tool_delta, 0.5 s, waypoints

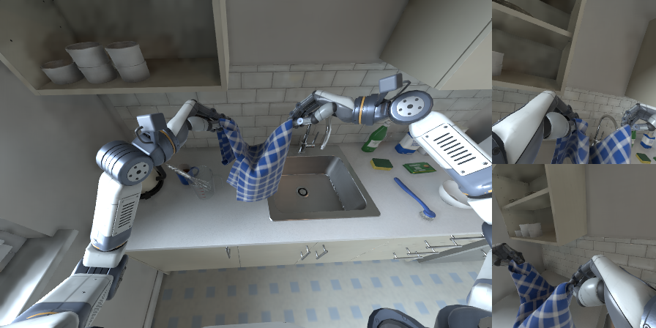R 129 256 375, -75 66 -2, -28 -28 92, 0, tips 15 48 121, 18 59 125, 4 45 122, -12 48 122, -27 50 110. L -55 237 347, 80 46 39, 20 40 -89, 0, tips 14 -46 124, 22 -51 126, 3 -48 125, -13 -47 122, -28 -49 109. Head -3 48. Camera 1661, 0 75 66, 100 0 0

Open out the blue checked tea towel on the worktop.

R512506499499498498500t506531480i502476489m501494497l500500500 L499500498500500500500t508458475i496527486m503512493r500499500
